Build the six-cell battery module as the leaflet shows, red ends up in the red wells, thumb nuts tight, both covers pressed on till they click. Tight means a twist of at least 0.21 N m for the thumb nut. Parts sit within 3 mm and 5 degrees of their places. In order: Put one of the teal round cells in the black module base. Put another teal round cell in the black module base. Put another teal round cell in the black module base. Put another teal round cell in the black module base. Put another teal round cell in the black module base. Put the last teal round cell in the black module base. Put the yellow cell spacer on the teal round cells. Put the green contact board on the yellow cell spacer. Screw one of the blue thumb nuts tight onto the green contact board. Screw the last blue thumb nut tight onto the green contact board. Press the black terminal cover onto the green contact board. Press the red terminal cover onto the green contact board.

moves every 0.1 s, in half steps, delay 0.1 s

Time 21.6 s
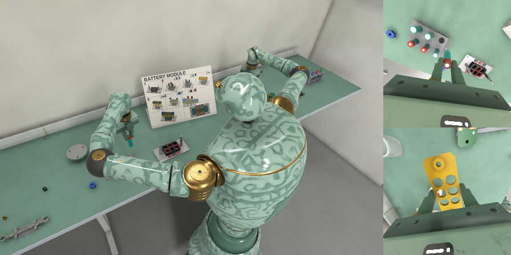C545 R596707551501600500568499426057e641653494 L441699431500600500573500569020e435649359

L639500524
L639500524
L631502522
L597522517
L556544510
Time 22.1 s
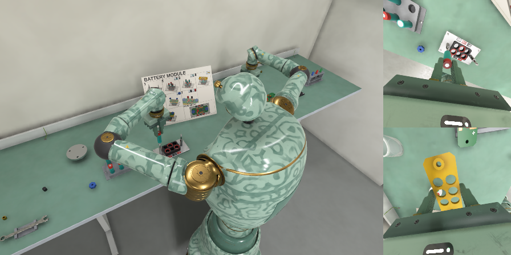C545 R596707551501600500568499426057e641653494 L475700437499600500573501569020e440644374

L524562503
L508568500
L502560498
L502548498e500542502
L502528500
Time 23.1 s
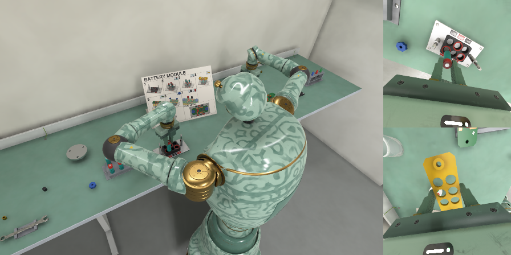C545 R596707551501600500568499426057e641652494 L479718438500600500573500569020e440656376

hold
hold
L500498500
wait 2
L502504500
L502506502
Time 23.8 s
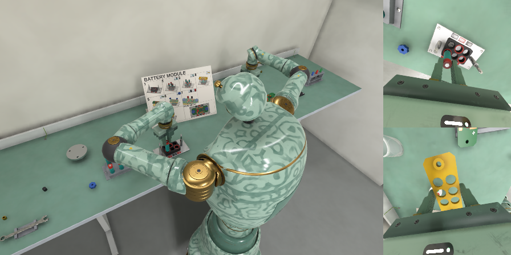C545 R596707551501600500568499426057e641652494 L477719438500600500573500569020e440657375

L502508500
L500508500
L500510500
L500510500
L500510500
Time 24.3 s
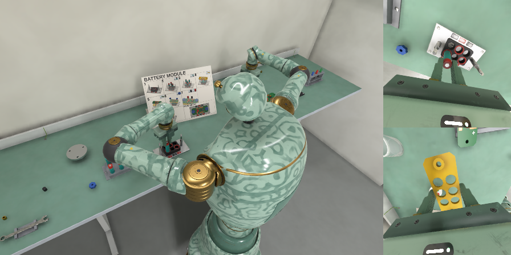C545 R596707551501600500568499426057e641652494 L477721438500600499573500569020e440659376

L500508500
L502510500
L502510500
L500510500
L500508500
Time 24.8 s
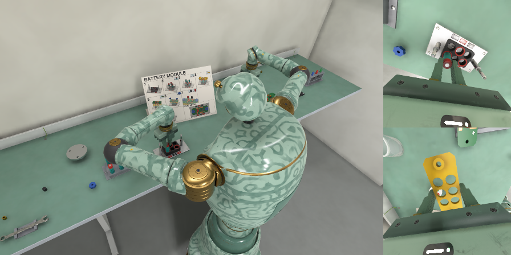C545 R596707551501600500568499426057e641652494 L477724438500600499573500569020e441661376

hold
hold
hold
L502500500500500500514
L502500500500500500508
hold
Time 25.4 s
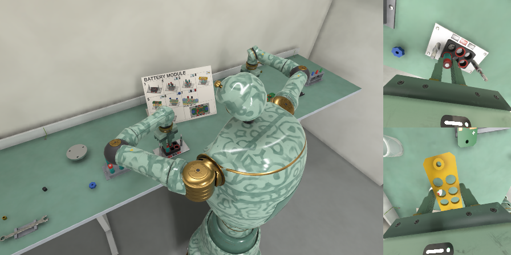C545 R596707551501600500568499426057e641652494 L478725439500600499573500569030e441661376

hold
L500488498
L498470498
L490450496500502500510
L480436489500504500500
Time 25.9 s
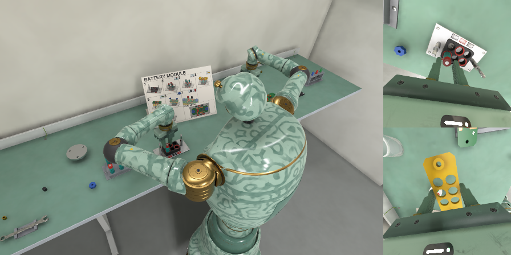C545 R596707551501600500568499426057e641652494 L477720438500600499573500568036e440657375

L451442474500512500500
L412466455500522500500
L384488442500528500500
L374498436500528500500
L374500436498528500500e487524412
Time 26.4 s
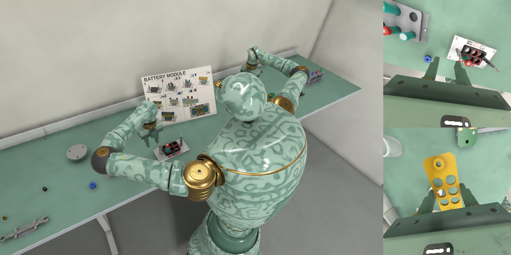C545 R596707551501600500568499426057e641652494 L454712427500600500585500553038e435655356

L376500438498530502500
L380502440500530502500
L388504444500528502500
L412512455500520500500
L451528474
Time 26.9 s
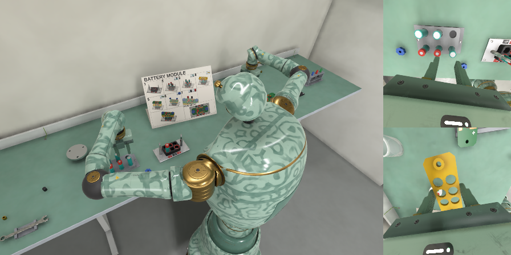C545 R596707551501600500568499426057e641652494 L425713412501600500595499531038e434660340

L482530491500502502500
L496518498
hold
hold
hold
L500518498
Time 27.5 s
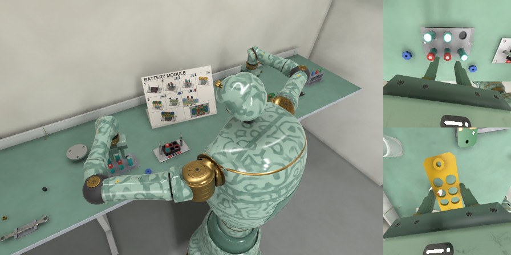C545 R596707551501600500568499426057e641652494 L423717411500600500595500530038e434662339

L500536498
L500544498
L502538500
L502524500
hold
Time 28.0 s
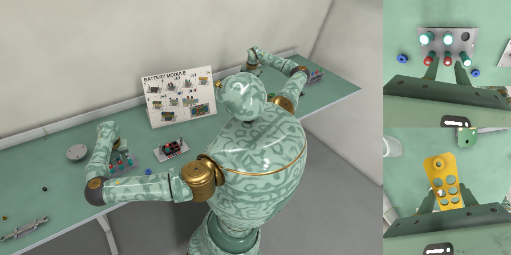C545 R596707551501600500568499426057e641652494 L423726411500600500595500530038e434666340

L500500500
hold
L500500500500500500462
hold
hold
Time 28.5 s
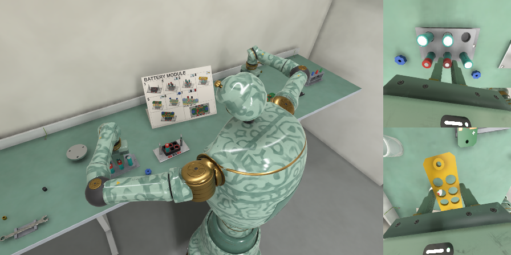C545 R596707551501600500568499426057e641652494 L423726411500600500595500530020e434666340

hold
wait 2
L500480500
L498456500
L498424500
L504404502
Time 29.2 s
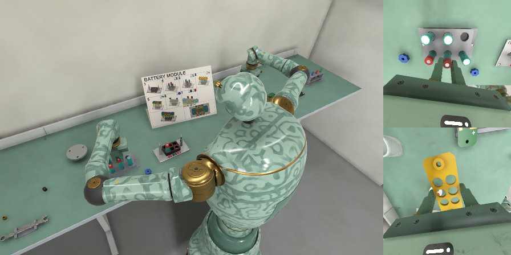C545 R596707551501600500568499426057e641652494 L422718411500600500595500530020e434663340

L522396511
L547404522
L579438539
L608474553
L622496560
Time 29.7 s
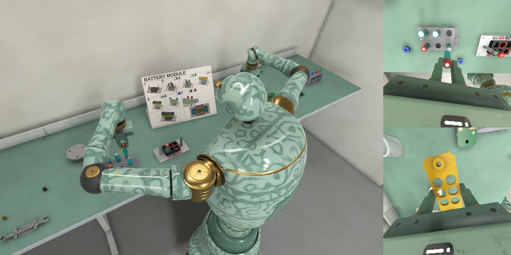C545 R596707551501600500568499426057e641652494 L437699419499600500595501530020e434652347

L624500560
L622498560
L622496558
L624496560
L622498558
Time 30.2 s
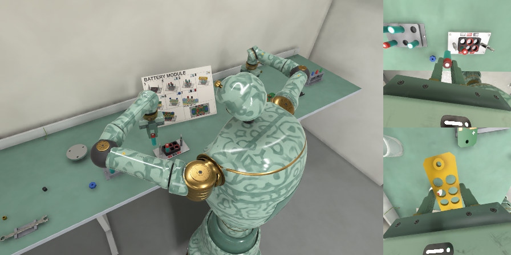C545 R596707551501600500568499426057e641652494 L469699434499600499595501530020e438647368

L614502556e539494593
L598508547
L563532530
L529552515
L506562504
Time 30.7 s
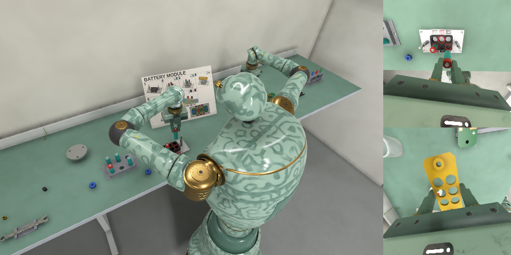C545 R596707551501600500568499426057e641653494 L490705444500600499595501530020e446649386

L500558500
L500550498
L500542498
L500526500
hold
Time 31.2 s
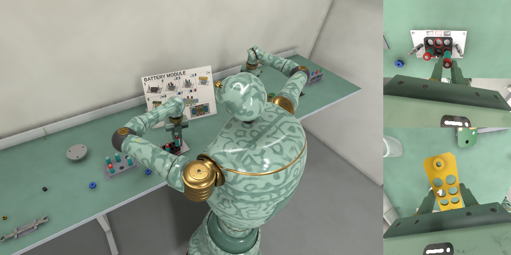C545 R596707551501600500568499426057e641653494 L490718445500600500595500530020e446657386

hold
L500498498
hold
L500504498
L500508498
L500510498
L500510498
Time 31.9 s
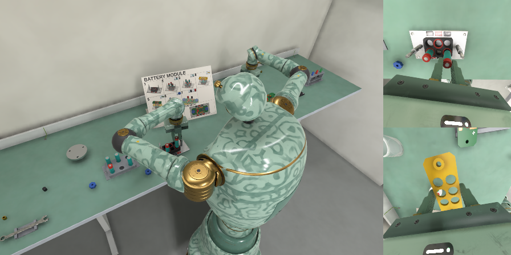C545 R596707551501600500568499426057e641652494 L489719444500600500595500530020e446658386

L502510498
L502510498
L502512498
L500512498e502518500
L500510498
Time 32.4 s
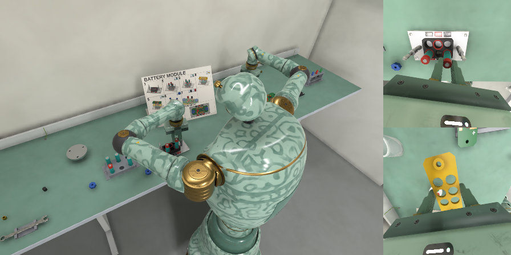C545 R596707551501600500568499426057e641652494 L489722444500600500595500530020e446661386

L502510498
L502510498
L502510498
hold
hold
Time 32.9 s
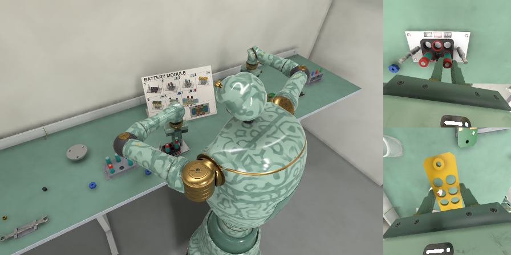C545 R596707551501600500568499426057e641652494 L489725444500600500595500530020e446663386

hold
L502500498498500500514
L502500498498500500508
hold
hold
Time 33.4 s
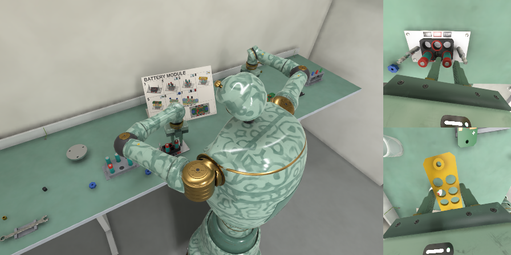C545 R596707551501600500568499426057e641652494 L490725444500600499595501530028e446663386

L500488500
L500470500
L494452496500500500510
L482438489
L453446476500498500500
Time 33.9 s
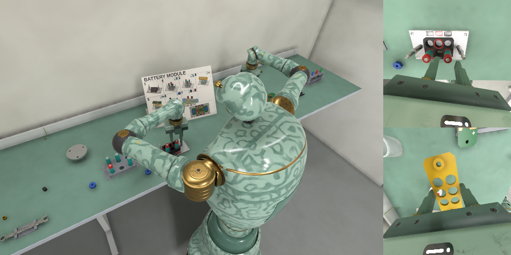C545 R596707551501600500568499426057e641652494 L488716444500600499595501530038e445657385

L417470457500492500500
L390492442500490500500
L380500436500490500500e463514399
L378502436500490500500
L380500438498490500500
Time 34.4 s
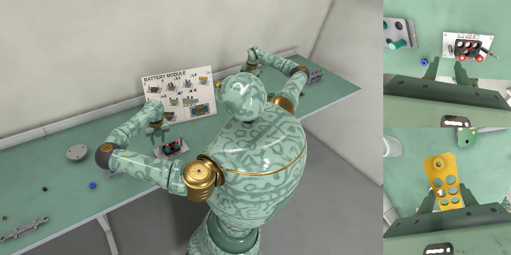C545 R596707551501600500568499426057e641653494 L461713430500600500593500538038e435656361

L382498438498490500500
L382498438500490500500
L380500438500490502500
L380500436500490502500
L386502440498490502500
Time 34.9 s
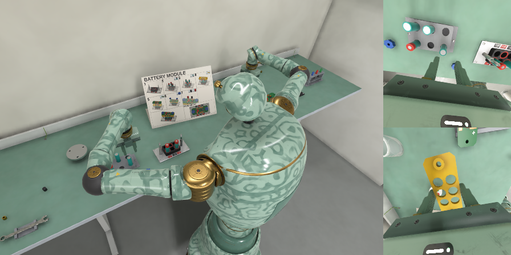C545 R596707551501600500568499426057e641652494 L430712414500600500589499546038e434658341

L396504445498490500500
L421512459
L455526477500496502500
L484530493
hold
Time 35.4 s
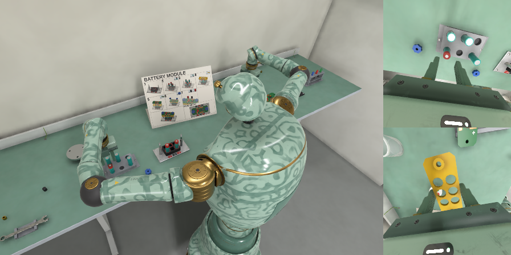C545 R596707551501600500568499426057e641652494 L413717406501600499586500550038e434660336

L500504500
hold
hold
L502516500
L502534500
L500542500
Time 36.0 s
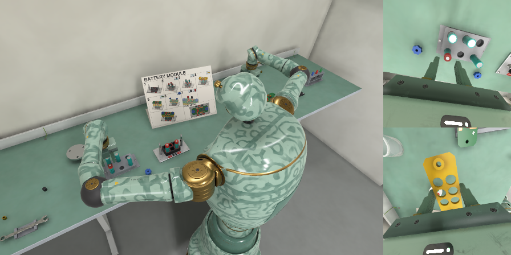C545 R596707551501600500568499426057e641652494 L413720406500600499586500550038e434662337

L498536500
L500522500
L502510500
L500502500
hold
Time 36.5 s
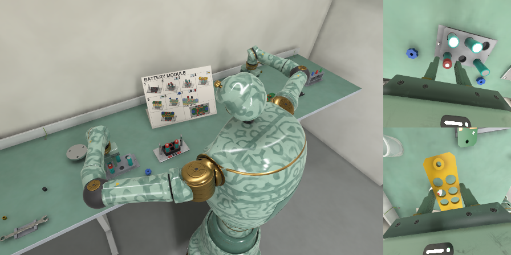C545 R596707551501600500568499426057e641652494 L413727406500600499586500550038e434665337

hold
L500498498500500500462
hold
hold
hold
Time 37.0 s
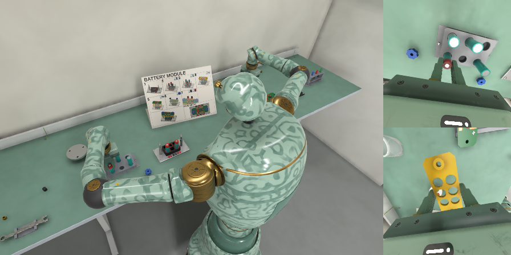C545 R596707551501600500568499426057e641652494 L413727406500600499586500550020e434665337

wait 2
L500478498
L500454498
L500420500
L504398502
L527394517
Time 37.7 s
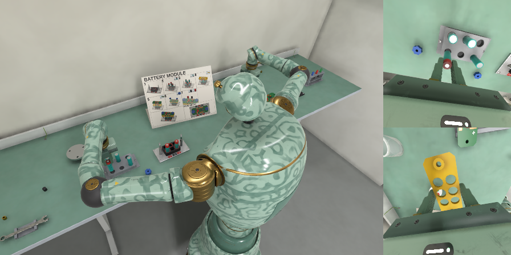C545 R596707551501600500568499426057e641652494 L413712406500600500586500550020e434658336

L553410534
L586446555
L608478569
L620494574
L620496572
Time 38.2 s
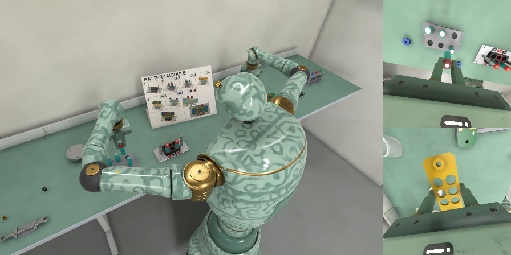C545 R596707551501600500568499426057e641652494 L435700420499600499586501550020e434650347

L620498572
L618500572
L620500574
L618502572
L612502568
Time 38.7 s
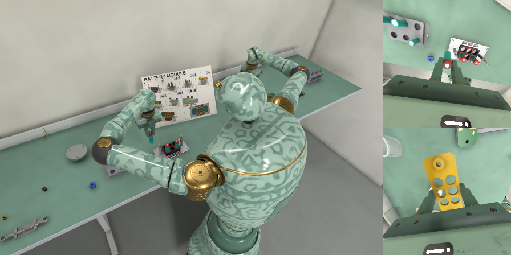C545 R596707551501600500568499426057e641652494 L465700438500600499586501550020e439646371

L598510561
L565532540
L531554519e509542526
L508562506e498554506
L502560500
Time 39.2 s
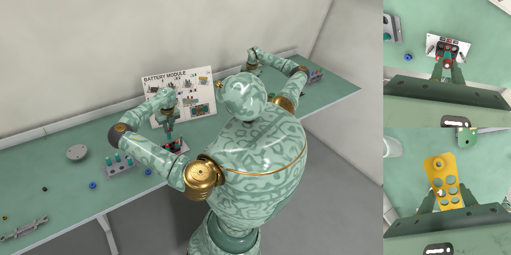C545 R596707551501600500568499426057e641652494 L480710448500600499586500550020e444651384

L502552500
L502544500
L500526498
hold
hold
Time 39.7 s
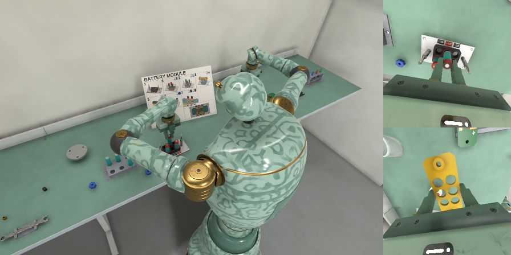C545 R596707551501600500568499426057e641652494 L480719447500600499586500550020e444658384

hold
hold
L500502498
L502506498
L502510498
L502510498
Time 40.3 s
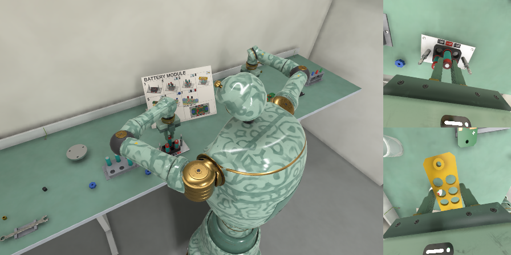C545 R596707551501600500568499426057e641652494 L480720447500600499586500550020e445658384

L500510498
L500510498
L502510498
L502510498
L502510498
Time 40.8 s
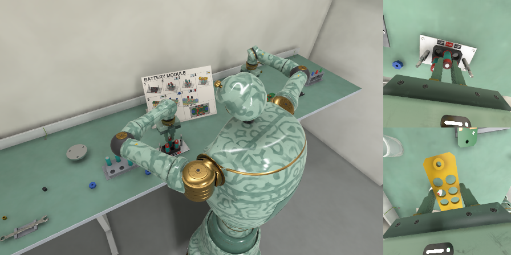C545 R596707551501600500568499426057e641652494 L480723447500600500586500550020e445660384

L500510498
L500510498
L502508498
L502504498
hold
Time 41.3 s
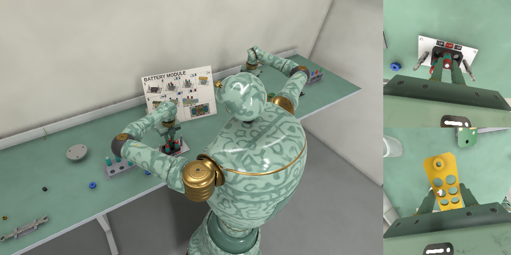C545 R596707551501600500568499426057e641652494 L480726447500600500586500550020e445662384

hold
L500500498500500500514
L500500498500500500508
hold
hold
L500496500
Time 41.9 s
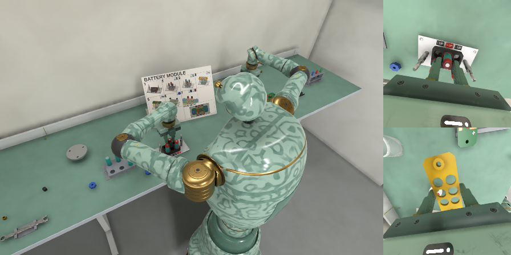C545 R596707551501600500568499426057e641652494 L480726447500600500586500550028e445662384

L502480500
L500462498500500500510
L492442492500498500500
L475434483500492500500
L441450464500474500500
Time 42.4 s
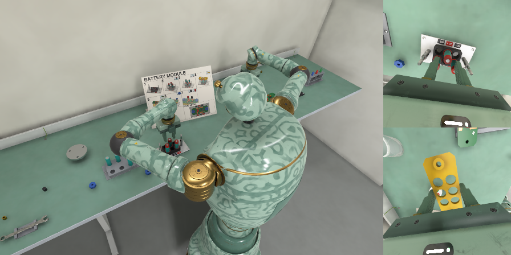C545 R596707551501600500568499426057e641652494 L479717446500600500586500551038e443654381

L408478443500456500500
L390494432500446498500
L386498430500446498500
L386498428500446500500
L388500428498446502500e485504412
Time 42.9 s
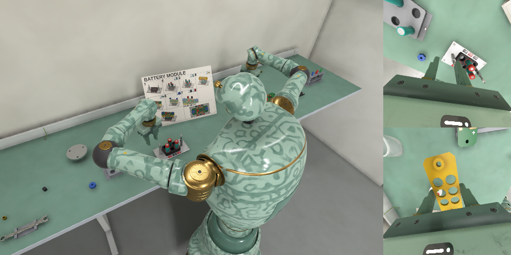C545 R596707551501600500568499426057e641652494 L453712432501600501558499581038e435651358

L394504431498448500500
L408510441498456500500
L443522462500472502500
L475530483500490502500
L494522496
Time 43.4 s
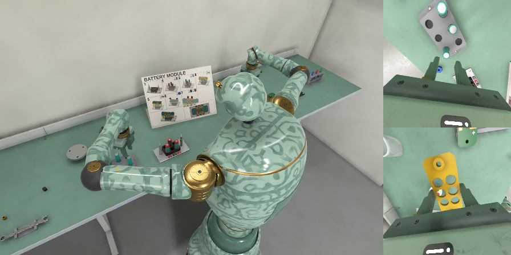C545 R596707551501600500568499426057e641652494 L431715418500600500525500597038e434654345

hold
L500500500
hold
L500502500
L500516500
L500532500
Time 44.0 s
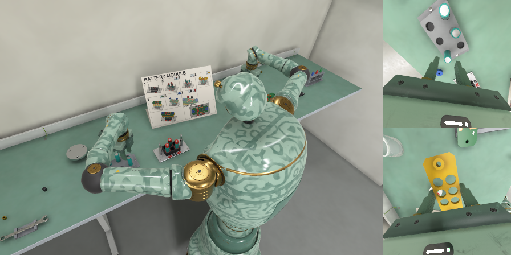C545 R596707551501600500568499426057e641652494 L431718418500600500526500597038e434655345

L500538500
L500534500
L502522500
hold
hold
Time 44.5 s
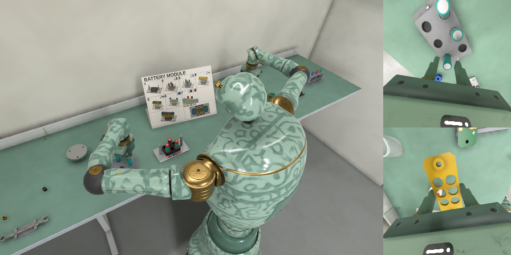C545 R596707551501600500568499426057e641652494 L431726418500600500526500597038e434659346

L500500498
L500500498500500500462
hold
hold
hold
